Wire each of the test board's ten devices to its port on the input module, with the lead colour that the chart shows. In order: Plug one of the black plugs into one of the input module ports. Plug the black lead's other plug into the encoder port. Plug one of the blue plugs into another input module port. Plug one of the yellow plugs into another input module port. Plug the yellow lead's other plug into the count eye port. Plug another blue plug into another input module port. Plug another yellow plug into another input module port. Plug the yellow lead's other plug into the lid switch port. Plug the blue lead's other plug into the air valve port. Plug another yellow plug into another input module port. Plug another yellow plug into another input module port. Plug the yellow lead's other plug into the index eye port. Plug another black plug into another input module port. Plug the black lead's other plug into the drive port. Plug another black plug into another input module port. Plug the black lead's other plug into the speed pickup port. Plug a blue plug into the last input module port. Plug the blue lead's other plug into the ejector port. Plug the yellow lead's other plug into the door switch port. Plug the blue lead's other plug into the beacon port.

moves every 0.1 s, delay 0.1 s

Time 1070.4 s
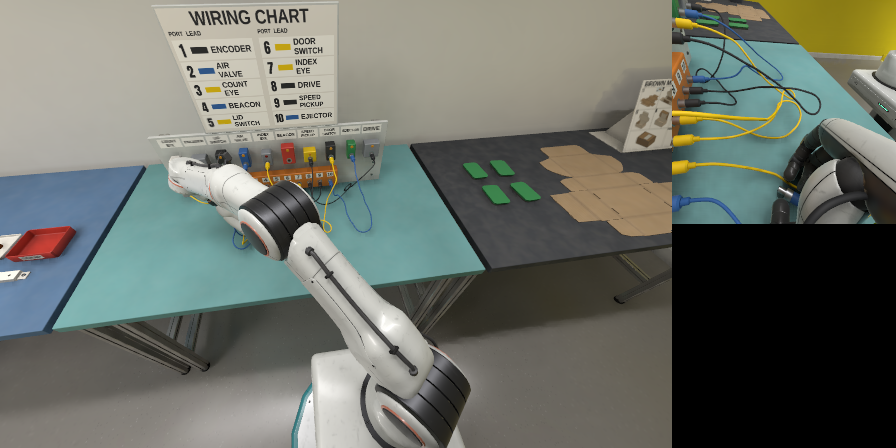C549 R437660394505592540589515456014t524542654i524592656m509561606r486557594l470556585e476568314 E492549

hold
Rt500499500
R501499499500501500500
R500499498500502499500
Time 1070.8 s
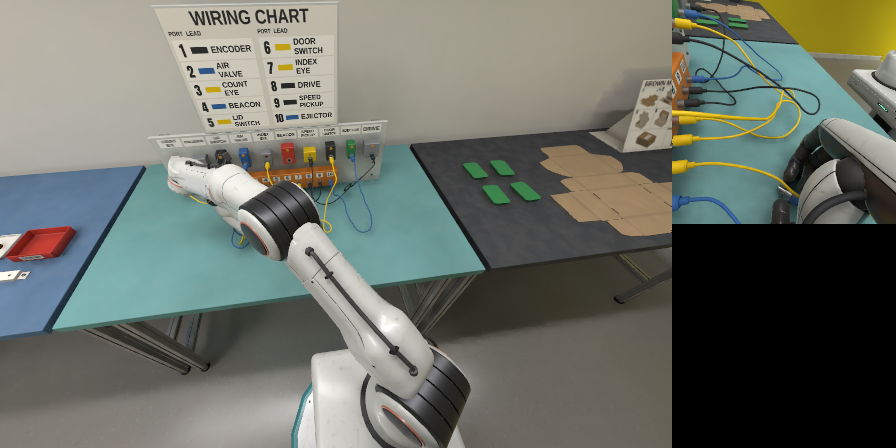C549 R437660394505592540589514456014t524542654i524592656m509561606r486557594l470556585e476568314 E492549

R499499498500503499500
R498499497499503499500t501500501
R498499496499504498500
R497500494499505498500
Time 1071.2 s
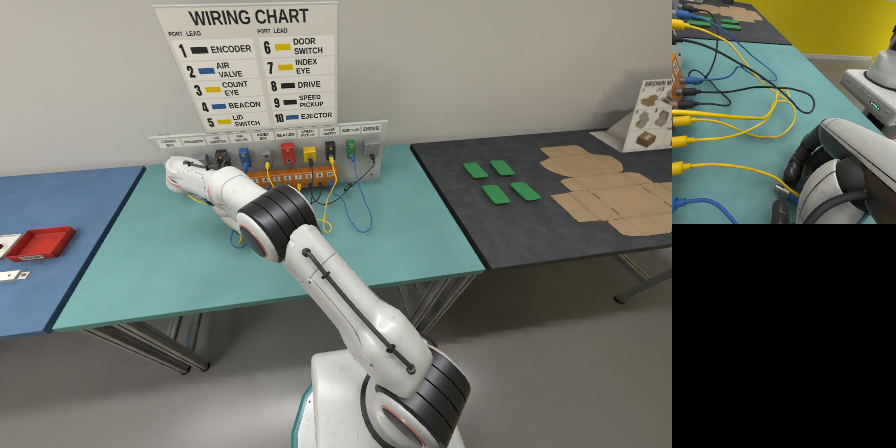C549 R436660393508592538587512452014t524541655i524592656m509561606r486557594l470556585e475571315 E492549

R497501494499505498500
R497500494499505498500
R497500494499504498500
R498500496500503498500
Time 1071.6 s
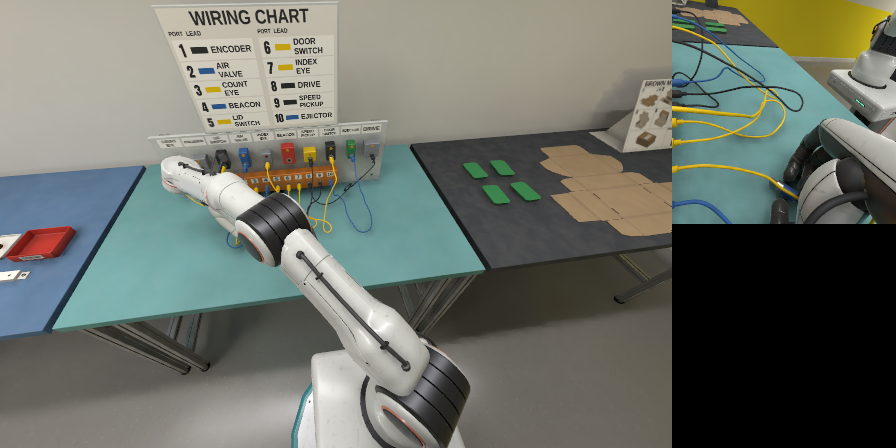C549 R435660390514592536583509445014t525541655i524592656m509561606r486557594l470556585e472577316 E492549

R500500497500503499500t500500499
hold
hold
hold
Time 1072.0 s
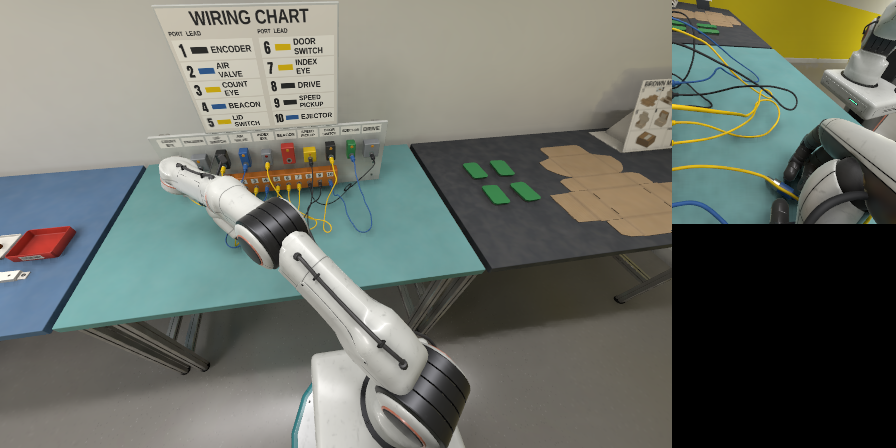C549 R434661389516592535581507442014t525541654i524592656m509561606r486557594l470556585e471580317 E492549

Rt499500500
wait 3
R501500499
R501501499t500499501
R501502499
R501501499
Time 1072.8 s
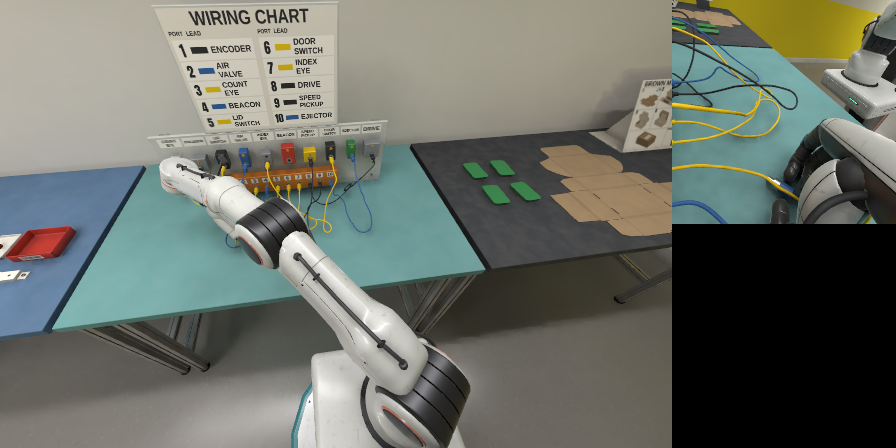C549 R434661390516592535581507442015t524541655i524592656m509561606r486557594l470556585e471580317 E492549

R500501499
R500501499i500500501
R501499499
Rt500501499i500500501
hold
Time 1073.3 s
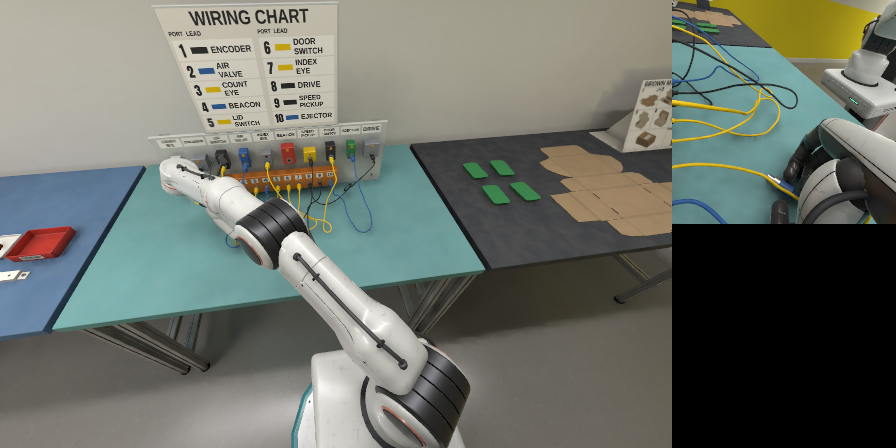C549 R434662389516592535581507442014t524541654i525592656m509561606r486557594l470556585e471581317 E492549

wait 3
Rt500501500i500499500
Rt500504500i500495500
hold
Rt500504500i500495500
Ri501495500
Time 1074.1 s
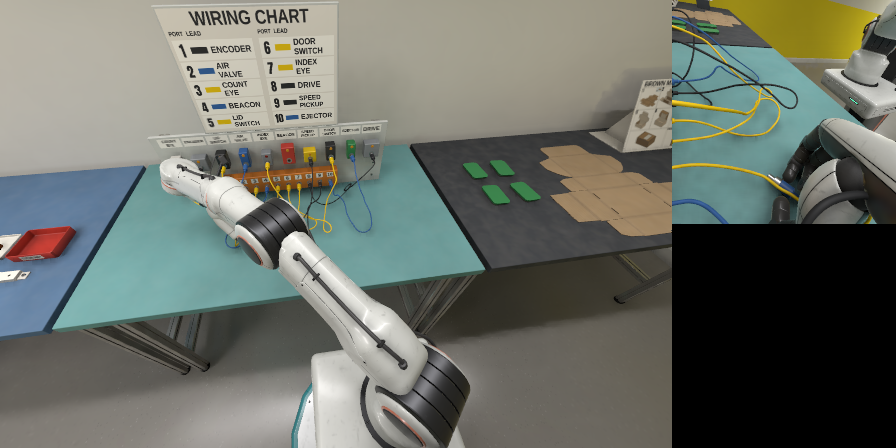C549 R434662389516592535581507442008t524545654i525587656m509561606r486557594l470556585e471581317 E492549

Rt500502500i501495500
Rt500502500i501495500
Rt500503500i500495500
Rt500504500i500495500
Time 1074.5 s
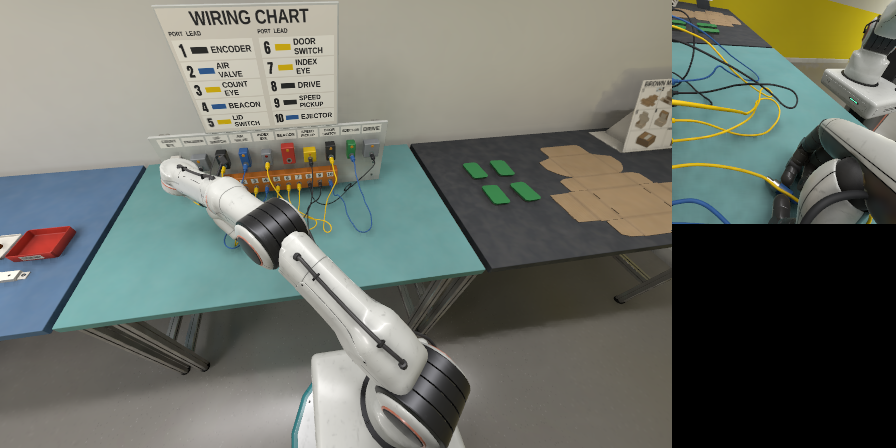C549 R434662389516592535581507442003t525548655i526582657m509561606r486557594l470556585e471581317 E492549

Rt500500499i500499500
R501500499t500504498i501495497m500500498r500500498l500500498
Rt501508496i502491495m500499495r500500496l500500496
Rt501511496i502490495r500500496l501500496
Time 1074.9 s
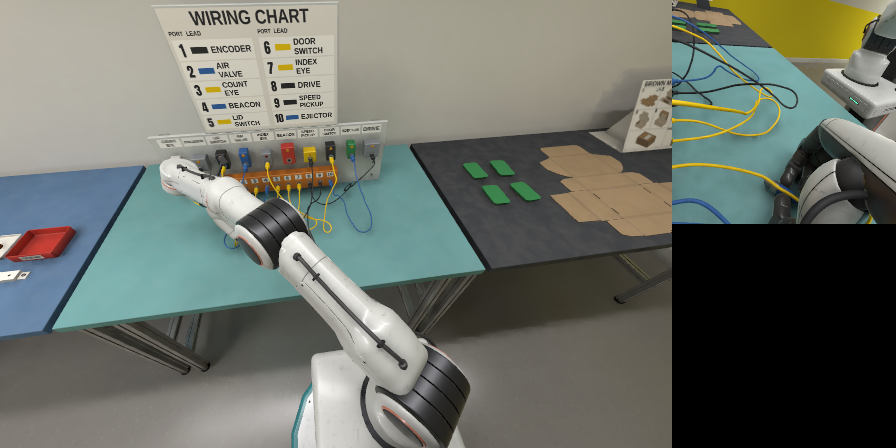C549 R434662389516592535581507442000t524549654i526579656m509561603r486557592l470556583e471581317 E492549

Rm500500495r500500496l501501496
R501500499m500500495r500500496l501501496
Rr500500496
Ri501491496m500500496r500501496l500501497
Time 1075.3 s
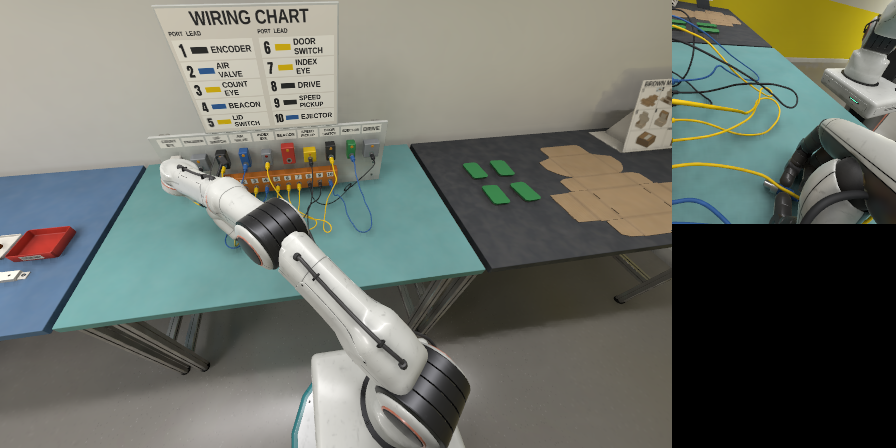C549 R434662389516592535581507442000t524550654i527579656m509561597r486557586l471557578e471581317 E492549

Rm500500496r500501496l500501497
hold
Rm500501496r499501496l500501497
hold
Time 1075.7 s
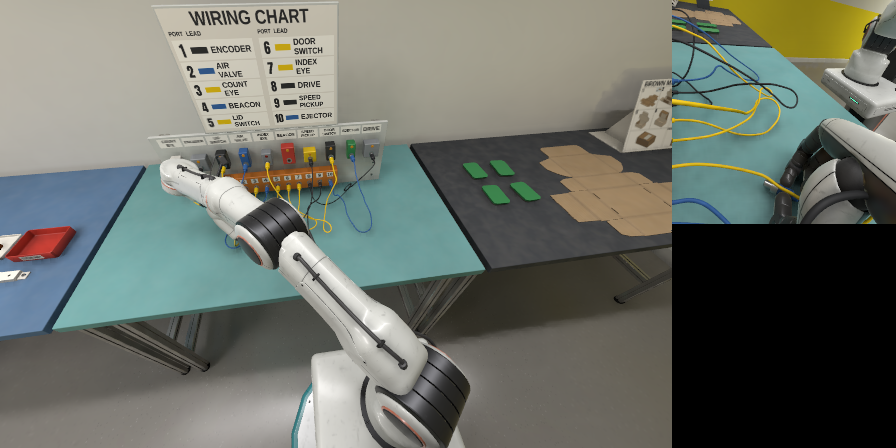C549 R434662390516592535581507442000t524550654i526579656m509561593r486558582l470558575e471581317 E492549

hold
Rm500502498r500502499l500501499
hold
hold
Rr499502499
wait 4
R501499499
R502498499
R503497499
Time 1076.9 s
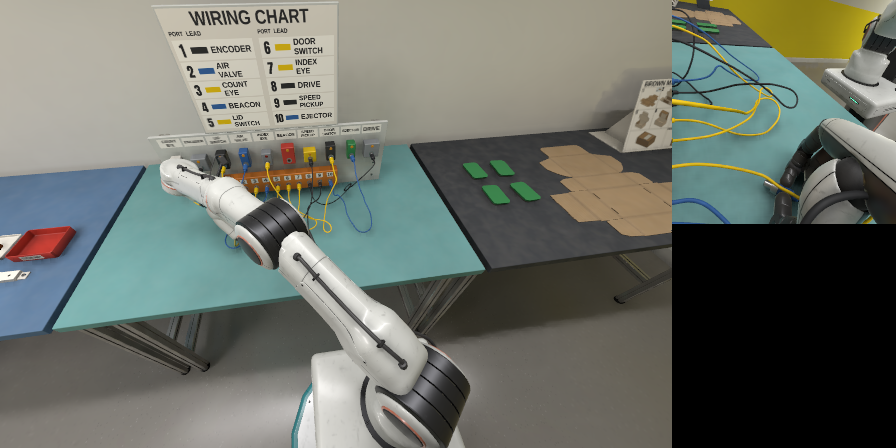C549 R434662390516592535581507442000t524550654i526579656m509564589r485561580l469560572e471581317 E492549

R505497498
R506497498500499500500
R507498498
R507499498
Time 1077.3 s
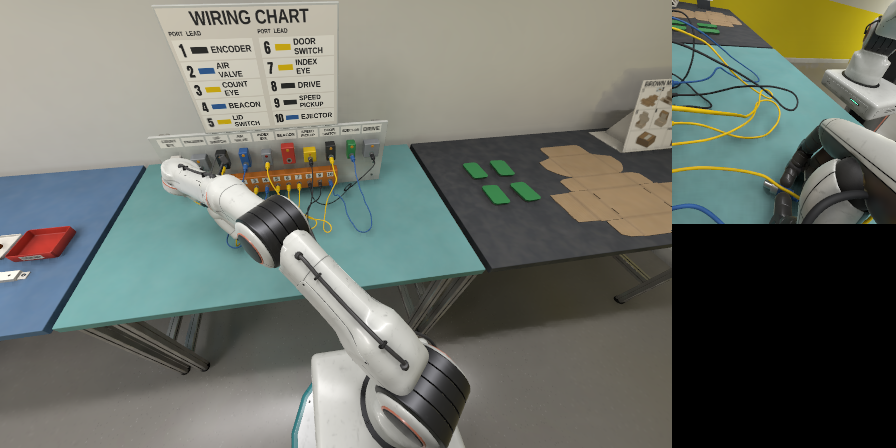C549 R436661389516592535582507443000t524550654i526579656m509564589r485561580l469560572e472578317 E492549

R506499497
R506499497500499500500
R506499498
R507499498
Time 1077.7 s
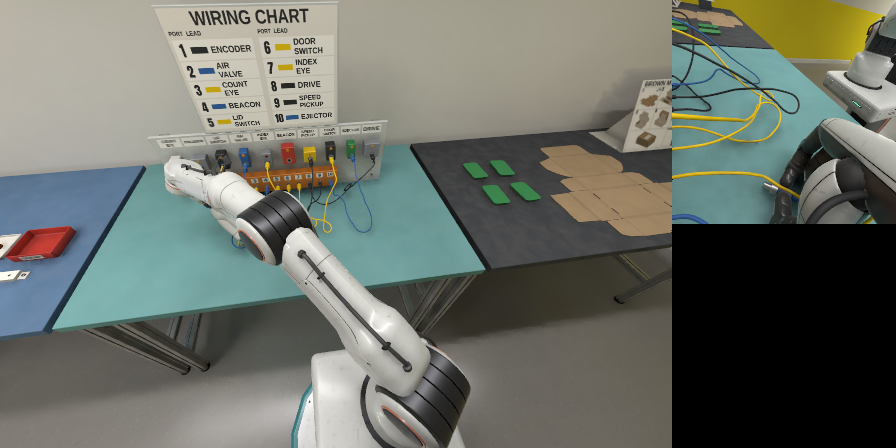C549 R438661388516592535582507444000t524550654i526579656m509564589r485561580l469560572e474574316 E492549

R507499498500499500500
R507499498
R507499498
R506498498
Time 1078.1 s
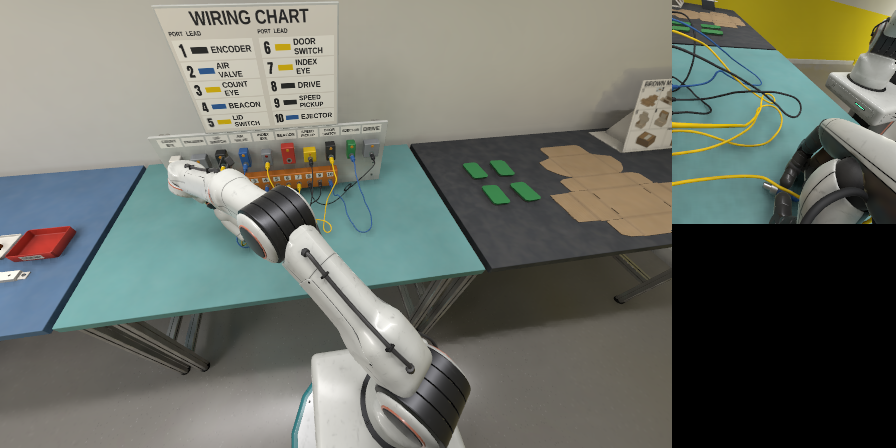C549 R441661388515592535583507444000t524550654i526579656m509564589r485561580l469560572e475571315 E492549

R506498498500499500500
R506498498
R506498498
R507499498500500499500
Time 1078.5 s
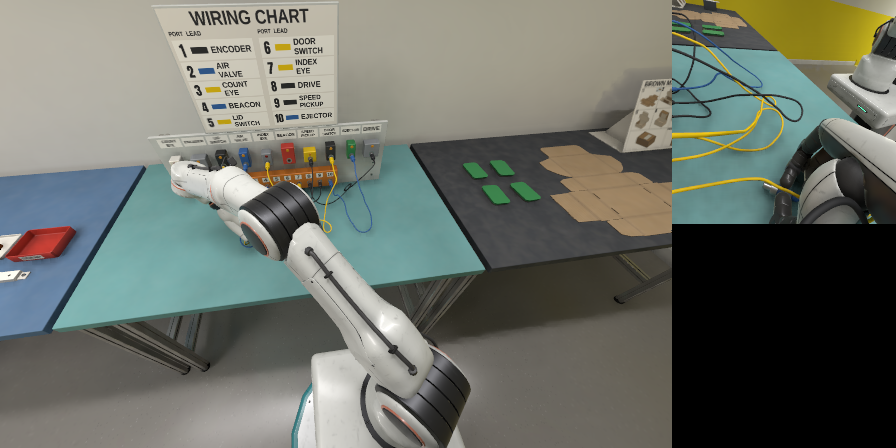C549 R443661388515592535583508445000t524550654i526579656m509564589r485561580l469560572e477568314 E492549

R507499499500499499500
R507499499
R507498499
R507498499
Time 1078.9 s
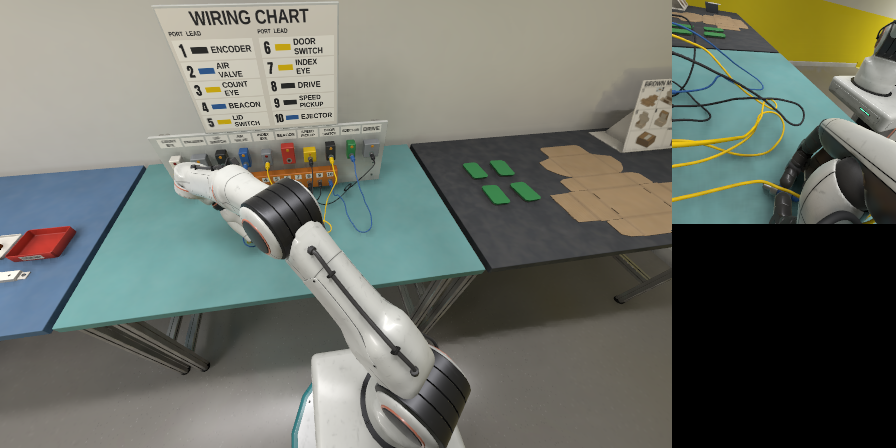C549 R445661387515592535584507446000t524550654i526579656m509564589r485561580l469560572e478567314 E492549

R507499499500499500500
R506500499
R506500499
R506499499500500499500
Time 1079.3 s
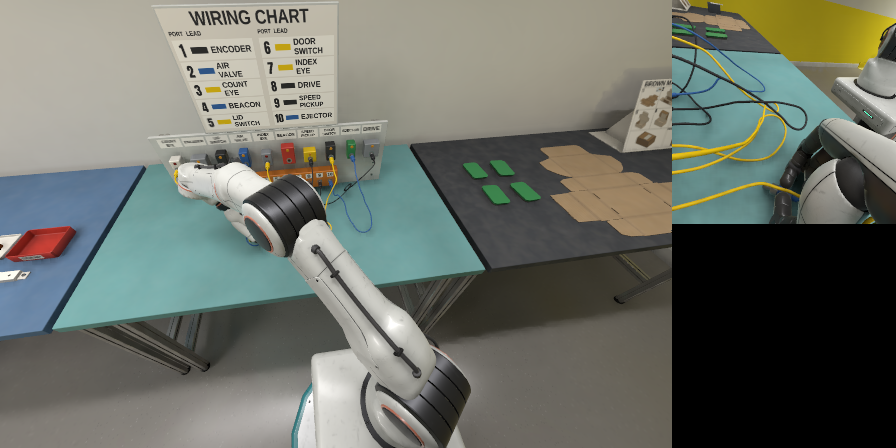C549 R448661387515592536584507447000t524550654i526579656m509564589r485561580l469560572e479565313 E492549

R507499499
R507499499500499500500
R507499499
R507500499499499500500
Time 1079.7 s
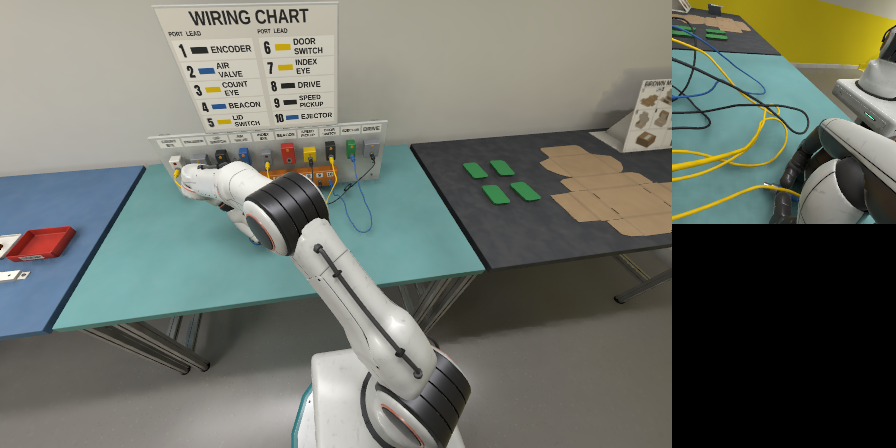C549 R451661387515592536585506448000t524550654i526579656m509564589r485561580l469560572e481563312 E492549

R507500498
R506500498
R504501499
R503501500
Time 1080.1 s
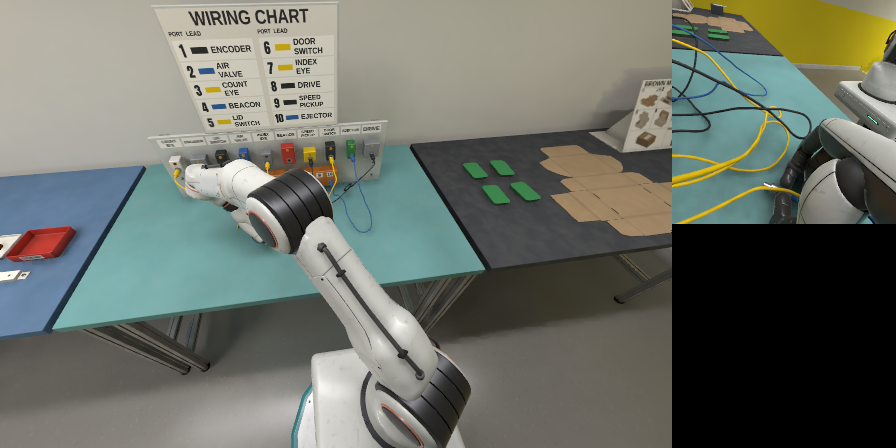C549 R453661387515592535585506448000t524550654i526578656m509564589r485561580l469560572e482562312 E492549

hold
hold
hold
R501499499
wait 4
R501500500t501502499i501500498m500498504r500499502l501498503
R502501501t500492502i499512500m500499506r501496508l502496506
